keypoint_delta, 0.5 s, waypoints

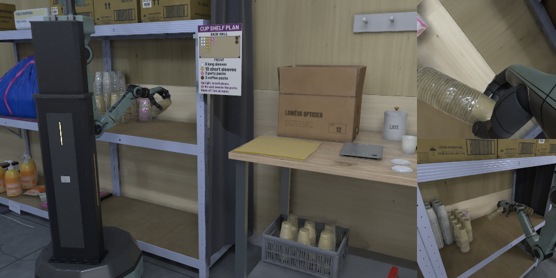R -302 327 2409, 52 75 41, 32 -61 72, 54, tips 20 20 149, 27 95 150, 5 93 150, -16 90 145. Base. Camera 1326, 0 23 97, 100 1 0

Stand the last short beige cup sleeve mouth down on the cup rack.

R391493498526462553448488540t501540488i500476496m500487497r500495499
